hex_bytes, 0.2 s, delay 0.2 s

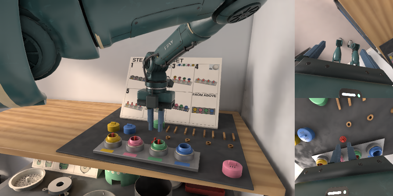R 25 255 578, -1 100 -1, 93 1 -37, 20. L -595 85 495, 0 100 0, 96 0 28, 110. Base. Camera 1141, 0 26 97, 100 1 0

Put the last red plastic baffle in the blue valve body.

80B80680A800800800D10800800800800800800000800800800
